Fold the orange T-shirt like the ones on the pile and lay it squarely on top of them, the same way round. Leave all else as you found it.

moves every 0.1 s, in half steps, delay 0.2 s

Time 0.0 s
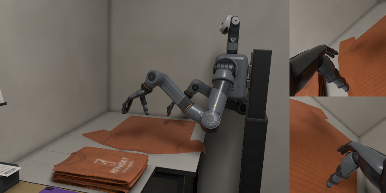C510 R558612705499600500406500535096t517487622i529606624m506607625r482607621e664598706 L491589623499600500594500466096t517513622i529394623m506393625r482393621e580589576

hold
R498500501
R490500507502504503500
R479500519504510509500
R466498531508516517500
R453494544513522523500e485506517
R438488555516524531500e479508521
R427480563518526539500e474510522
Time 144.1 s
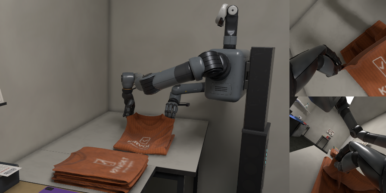C510 R542605649483578439479437425000t517543621i524556625m506555624r487550621e634563723 L479605666484582446477443421000t517457621i524442624m506444623r487447621e508548590

Le497512500
R500502500
hold
hold
hold
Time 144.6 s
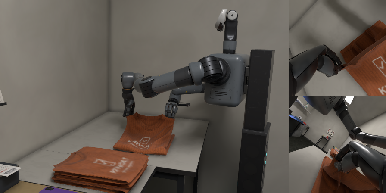C510 R542605649483577439479437425000t517543621i524556625m506555624r487550621e634566724 L479605666484582445477443421000t517457621i524442624m506444623r487447621e507551590

R509516511496500501500 L506518511497500500500
R516532521491500502500 L511534521494500502500
R518538524491500502500 L515538526494500502500
R518536524492500503500 L514534525494500502500
R516534521494500502500 L513534520494500502500
R513534517494500502500 L511534517494500502500
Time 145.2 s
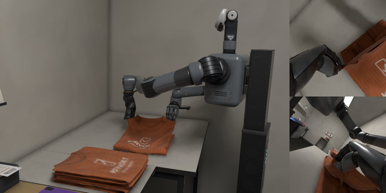C510 R545611653482574435479433429000t517543621i524556625m506555624r487550621e639569721 L481612670484580442478440423000t517457621i524442624m506444623r487447621e511552598

R512532516494500502500 L509532516494502502500
R512532516496500501500 L509530518495502504500
R511530517496500501500 L509528518495500504500
R511530514e496508495 L508528514494500502500
R509528511497498500500e496508495 L507528512494500502500
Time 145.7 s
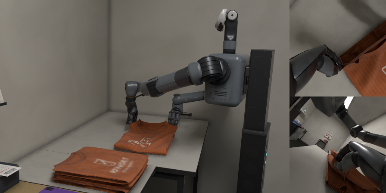C510 R548620658480570431481429433000t517543621i524556625m506555624r487550621e641573717 L483621675482576438479435427000t517457621i524442624m506444623r487447621e518553608

R507526510497500500500e496508495 L507524512
R505516506498500501500 L503514508498500501500
hold
hold
hold
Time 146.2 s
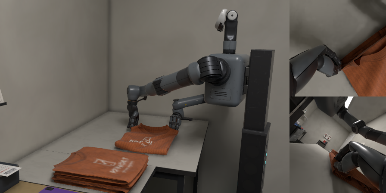C510 R550626661480568429481427435000t517543621i524556625m506555624r487550621e640575717 L485626677482573434480432430000t517457621i524442624m506444623r487447621e526552617

L500500500
hold
hold
R497502500 L504500499
R494504502 L506502498
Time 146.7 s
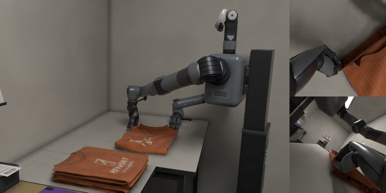C510 R549626661480568430481427434000t517543621i524556625m506555624r487550621e640575717 L485626677481573435480432429000t517457621i524442624m506444623r487447621e526552617

R494506502 L506506498
R494506502 L507506500
R492504503 L507504500
R492504503 L506504498
hold
